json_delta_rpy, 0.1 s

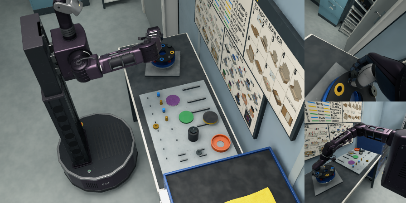R 489 134 116, 0 0 -100, 37 93 0, 20, tips 13 22 105, 21 52 106, 6 55 106, -8 34 55, -18 32 50. Base. Camera 129 -1400 1577, 12 61 -78, 96 -28 -7

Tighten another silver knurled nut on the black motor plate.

{"arm": {"position": {"x": 0.1, "y": -0.1, "z": -0.3}, "rotation": {"roll": 0.1, "pitch": 0.1, "yaw": -0.5}, "grip": 0.06, "thumb": {"thumb_x": 0.0, "thumb_y": 5.4, "thumb_z": 0.2}, "index": {"index_x": -0.8, "index_y": 2.4, "index_z": 0.3}, "middle": {"middle_x": 0.1, "middle_y": -2.8, "middle_z": -0.6}}}
